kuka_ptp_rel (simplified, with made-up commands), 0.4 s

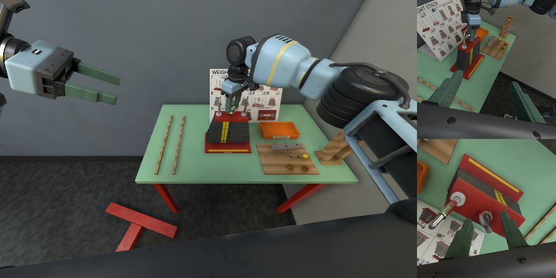R joints 116 18 -91 54 93 -92 -1, 643 -168 236, 0 0 -100, -61 79 1, 44. L joints 83 42 -21 108 -76 88 -20, 482 167 432, 17 -83 -54, -98 -20 -1, 74. Torso joints 439. Base. Head -7 49. Camera 173 -9 588, 65 -8 -75, -12 -99 0

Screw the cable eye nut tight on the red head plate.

R: PTP_REL {A1 -0.18, A2 -0.16, A3 0.49, A4 -0.30, A5 -0.40, A6 -0.43, A7 -47.23}
L: PTP_REL {A1 0.06, A2 -0.01, A3 -0.01, A4 0.01, A5 0.00, A6 0.01, A7 0.04}
